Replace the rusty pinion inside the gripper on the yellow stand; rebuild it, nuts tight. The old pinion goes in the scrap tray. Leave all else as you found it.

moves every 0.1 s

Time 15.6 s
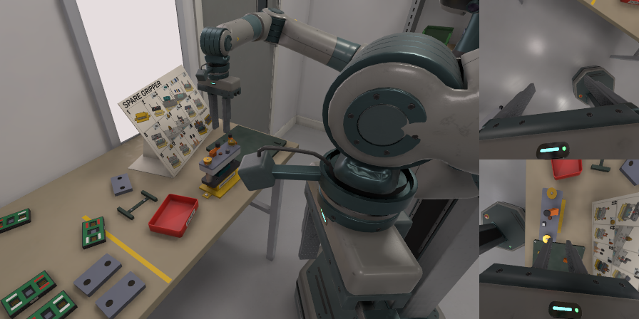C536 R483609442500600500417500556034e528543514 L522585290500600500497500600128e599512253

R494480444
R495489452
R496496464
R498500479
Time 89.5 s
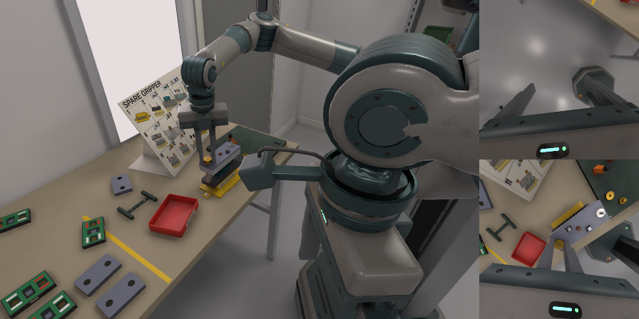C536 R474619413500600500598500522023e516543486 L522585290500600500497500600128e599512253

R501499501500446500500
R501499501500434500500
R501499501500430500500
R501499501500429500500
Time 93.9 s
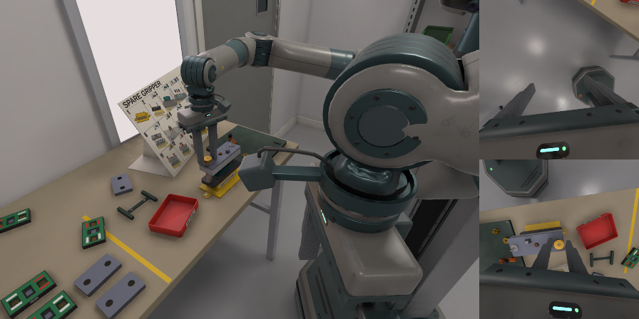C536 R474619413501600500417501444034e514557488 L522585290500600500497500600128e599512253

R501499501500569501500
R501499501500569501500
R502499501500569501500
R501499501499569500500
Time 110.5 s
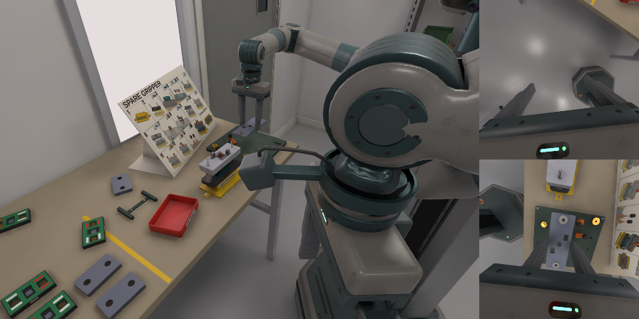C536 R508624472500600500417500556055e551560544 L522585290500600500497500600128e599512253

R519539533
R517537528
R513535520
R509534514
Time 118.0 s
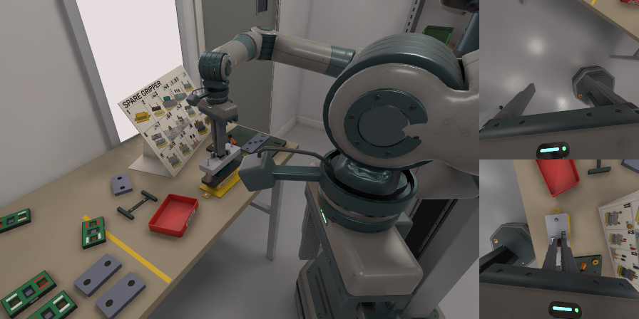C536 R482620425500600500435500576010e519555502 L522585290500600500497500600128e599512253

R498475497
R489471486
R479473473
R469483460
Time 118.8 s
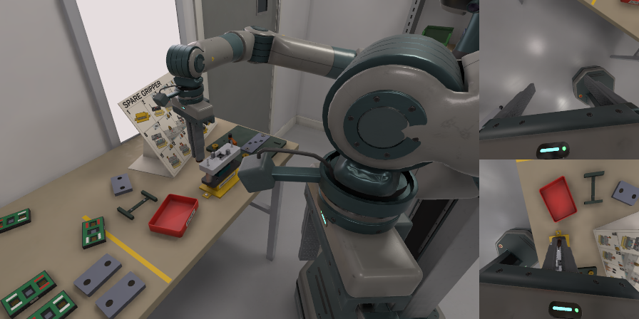C536 R467613405501600500435501576010e512552477 L522586290500600500497500600128e599512253

R467541459
R470542462
R473541466
R480536475
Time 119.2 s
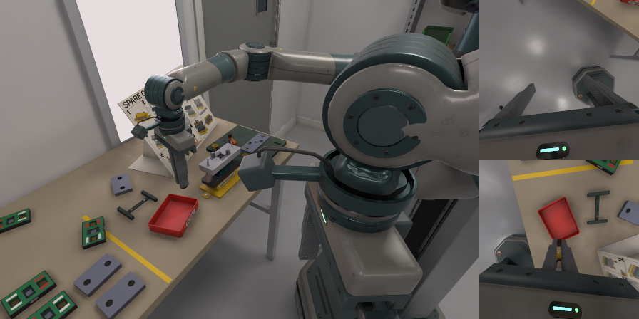C536 R457625393501600500435501576010e509561458 L522585290500600500497500600128e599512253

R487530483
R493519492
R497509498500500501500
R500503500
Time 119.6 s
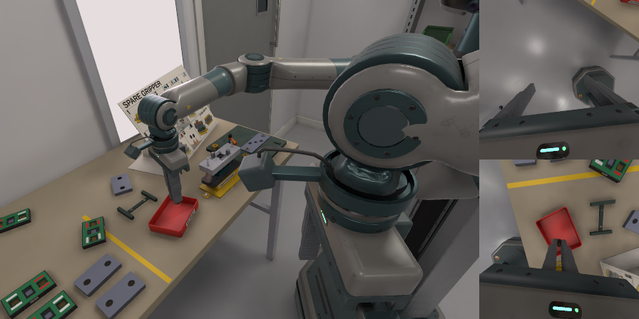C536 R452634387500600500435500576010e509565452 L522585290500600500497500600128e599512253

hold
hold
R501499501
R501501501
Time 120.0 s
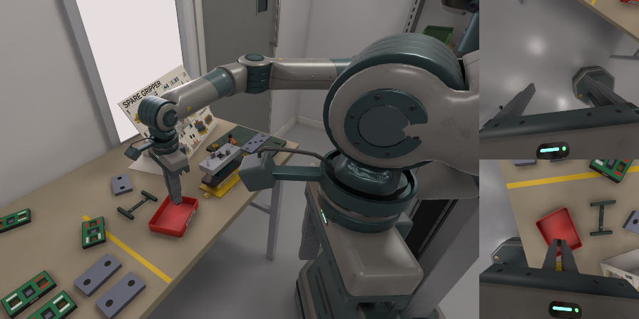C536 R452635387500600500435500576010e509566451 L522585290500600500497500600128e599512253

R500504502
R500509502
R500513502
R500517502
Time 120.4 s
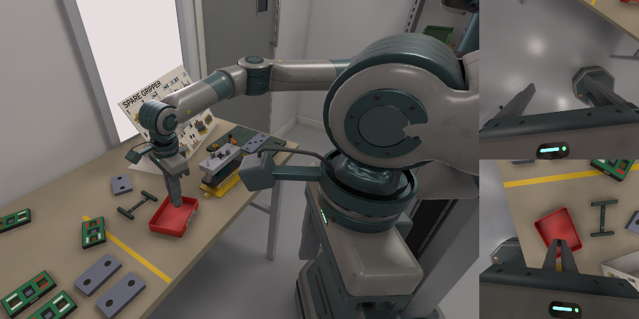C536 R452638387500600500435500576010e509567451 L522585290500600500497500600128e599512253

R501522501
R501523501
R501520501
R501513501
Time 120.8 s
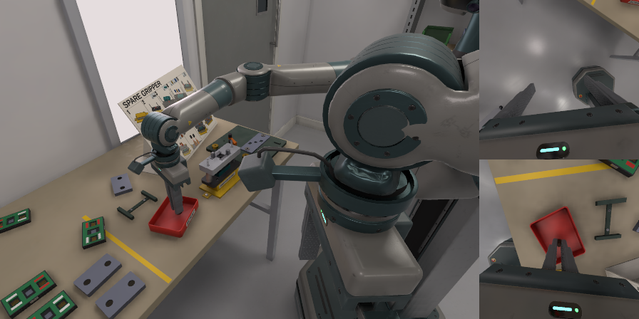C536 R452645387500600500435500576010e509571451 L522585290500600500497500600128e599512253

R501508501
R501504501
R501502501
hold
hold
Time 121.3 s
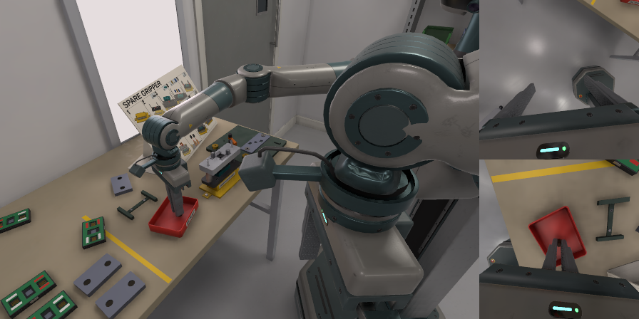C536 R452647387500600500435500576010e509573451 L523585290500600500497500600128e599512253

R501500501500500500514
R501500501500500500512
hold
hold
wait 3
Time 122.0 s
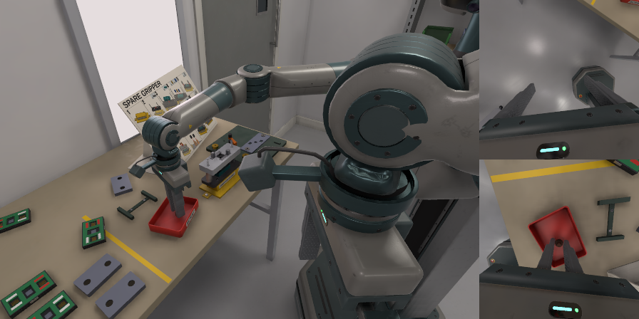C536 R452647387500600500435500576022e509573451 L522585290500600500497500600128e599512253

hold
R501498502
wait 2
R502495501
R502492501
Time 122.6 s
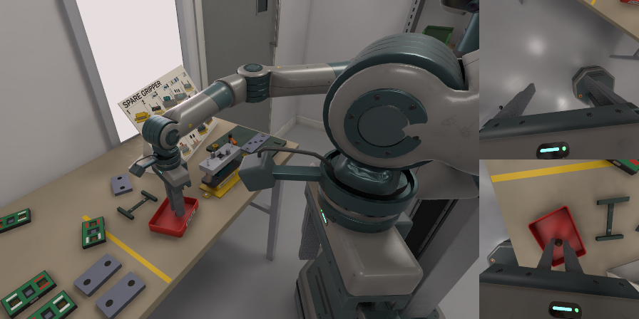C536 R452647388500600500435500576022e509573451 L522585290500600500497500600128e599512253

R502487501
R502483501
R504475504
R507467507
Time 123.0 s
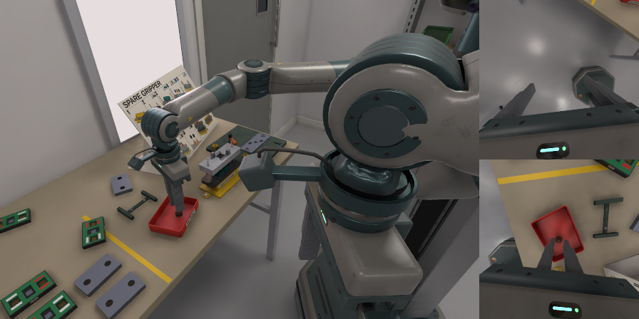C536 R452641388500600500435500576022e509570452 L522585290500600500497500600128e599512253

R513457515
R520450522e501467530
R526447529e503467540
R530448532e505467542
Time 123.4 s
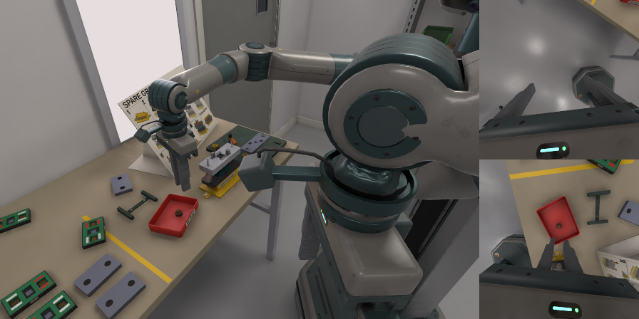C536 R458625395499600500435499576022e509560462 L522585290500600500497500600128e599512253

R534453536
R537459540
R541469544
R544479548
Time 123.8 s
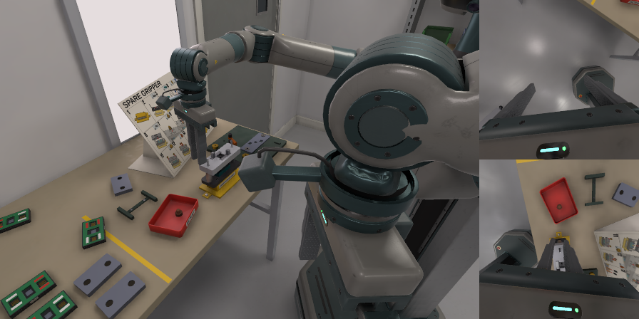C536 R470612407499600500435499576022e513551479 L522585290500600500497500600128e599512253

R546490550
R547495551
R548498551
R548500551
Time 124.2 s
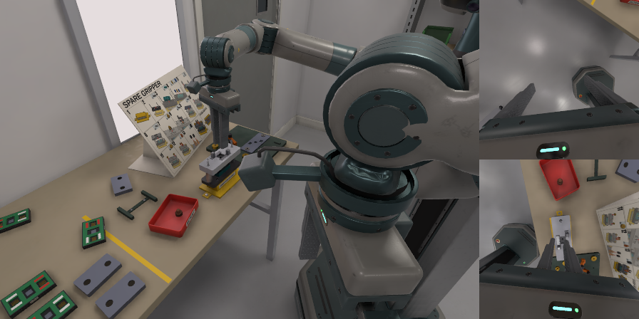C536 R485611424499600500435499576022e519549499 L522585290500600500497500600128e599512253

R548503551
R547507550
R544517548
R541529544e528516546
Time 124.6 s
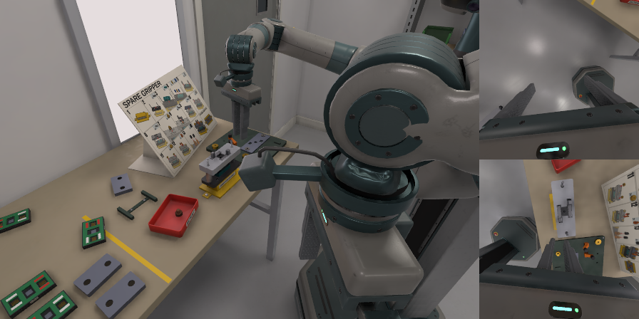C536 R500614440499600500435499576022e528551518 L523585290500600500497500600128e599512253

R537540540
R534546536
R531546533
R528544529
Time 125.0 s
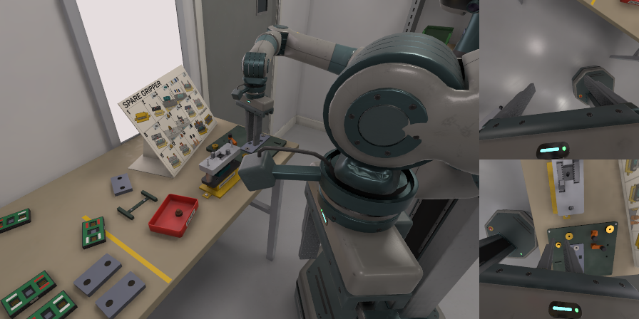C536 R511629451500600500435500576022e537559531 L522585290500600500497500600128e599512253

R522537523
R517529517
R510518510
hold
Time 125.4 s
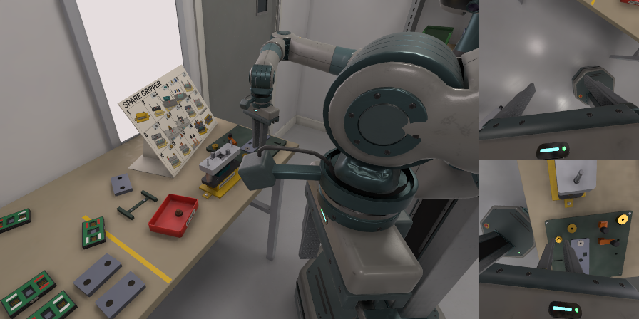C536 R516638457500600500435500576022e542566537 L522585290500600500497500600128e599512253

hold
hold
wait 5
R501508500
R501515500
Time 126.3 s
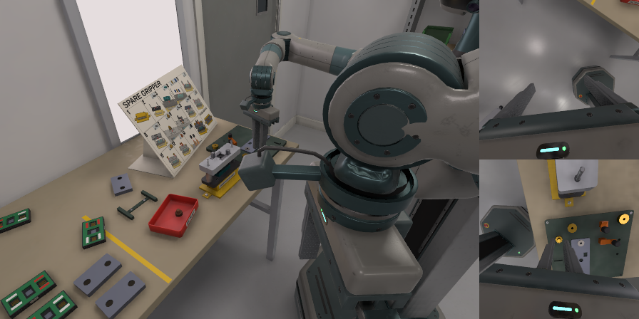C536 R516639457500600500435500576022e543566537 L522585290500600500497500600128e599512253

R501518500
R501514500
R501509500e499502500
R501505500
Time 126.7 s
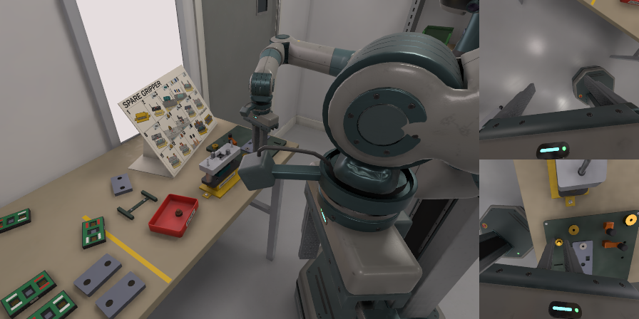C536 R516644457500600500435500576022e542569537 L522585290500600500497500600128e599512253

R501503500
hold
hold
hold
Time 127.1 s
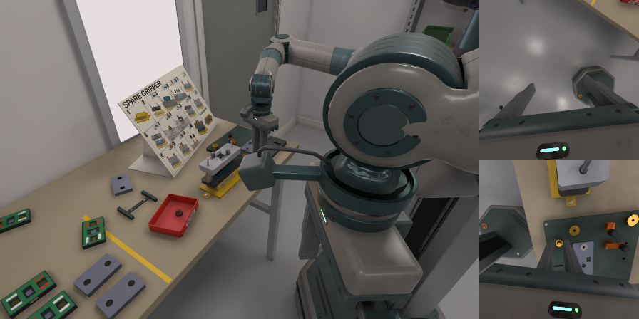C536 R516645457500600500435500576022e542569537 L522585290500600500497500600128e599511253

R501499501500500500477
hold
hold
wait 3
R501497500
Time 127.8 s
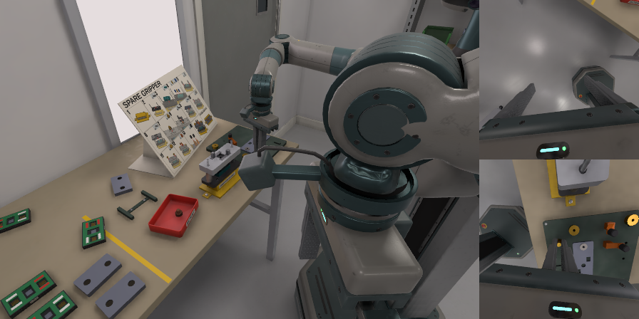C536 R516645457500600500435500576010e542569537 L522585290500600500497500600128e599511253

R501494500
R501490500
R500487500
R498479498500501500500
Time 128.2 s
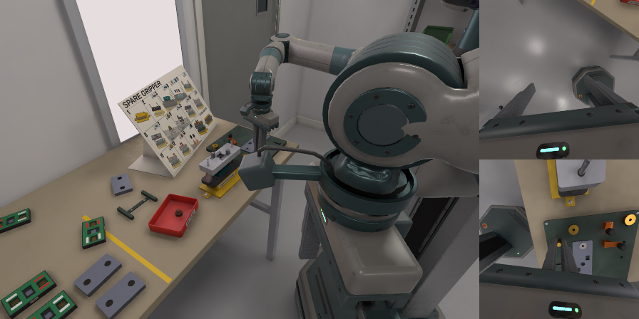C536 R516643457500600500435500576010e542568537 L522585290500600500497500600128e599511253

R494470494500502500500
R487460487500503500500
R480453480500503500500
R473447475500503500500e478470472
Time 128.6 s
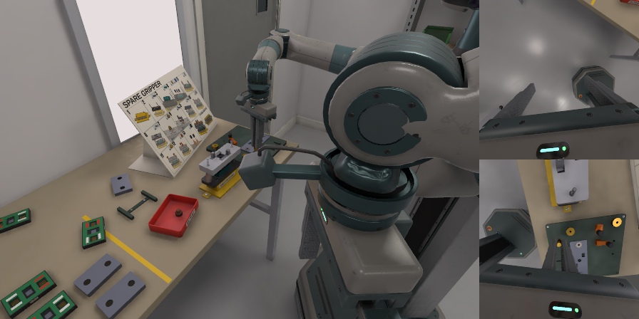C536 R512631453500600500437500578010e539562534 L523585290500600500497500600128e599511253

R470446471500503500500e476468467
R468447469500504500500e476468464
R466451466
R461463462500503501500
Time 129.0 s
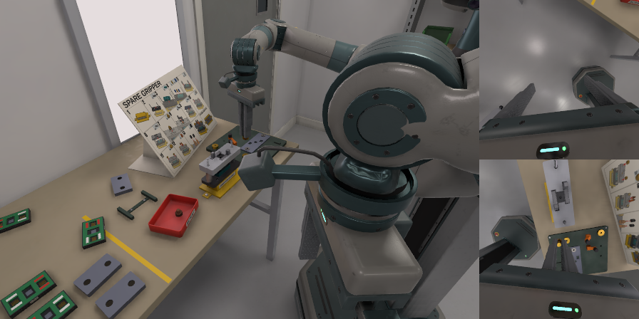C536 R503616445501600500440500580010e531552523 L522585290500600500497500600128e599511253

R457477458500503501500
R456494458500504501500
R459508460500504501500
R470520472500504501500
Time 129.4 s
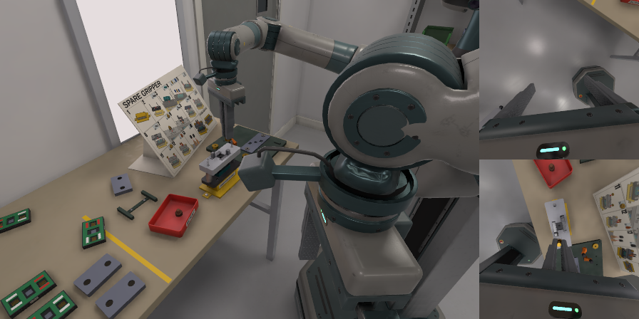C536 R487610430501600500443500582010e522549506 L522585290500600500497500600128e599511253

R482527483
R492524494499502501500
R498518499499501501500
R500511501
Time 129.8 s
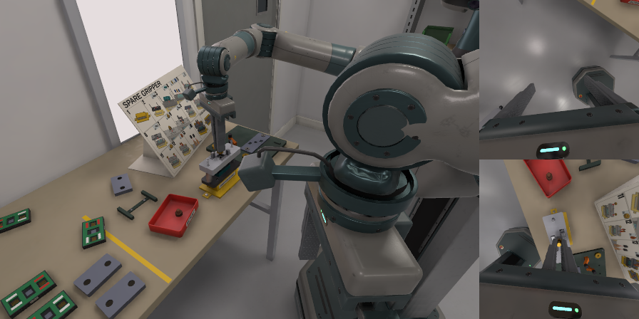C536 R482617425501600500445500584010e519553502 L522585290500600500497500600128e599511253

R501507501
hold
hold
hold
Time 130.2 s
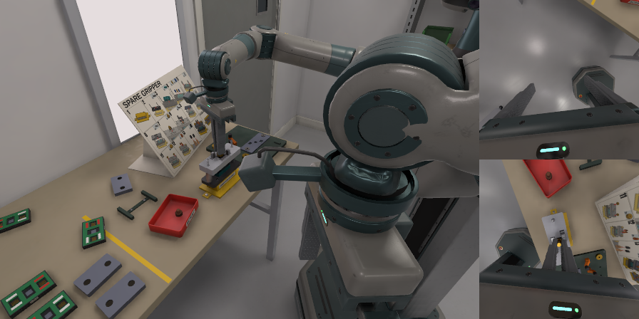C536 R482619425500600500446500584010e519554502 L522585290500600500497500600128e599511252

hold
hold
hold
R502499501
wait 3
R501501502
R501503502
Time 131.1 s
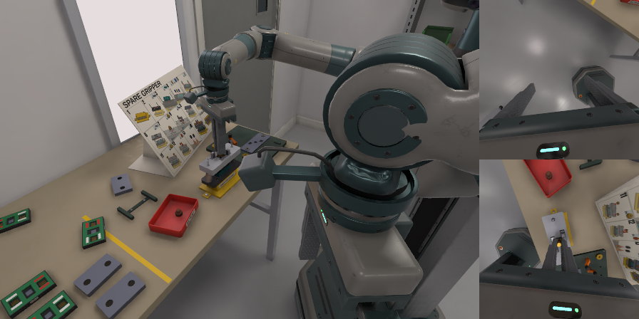C536 R482619425500600500446500584010e519555502 L522585290500600500497500600128e599511252

R501506501
R501508501
R501508501
R501506501
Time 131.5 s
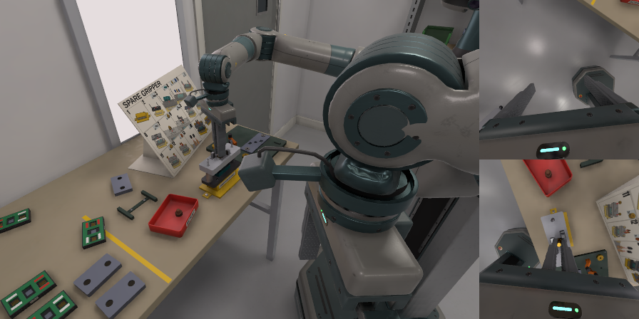C536 R482622425500600500446500584010e519556502 L522585290500600500497500600128e599511252

hold
hold
hold
R501500501500500500515
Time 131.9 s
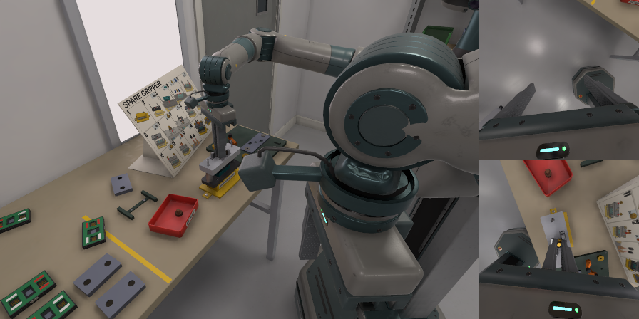C536 R482623425500600500446500584013e519556502 L522585290500600500497500600128e599511252

R501500501500500500513
hold
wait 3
R501497501
R501494501
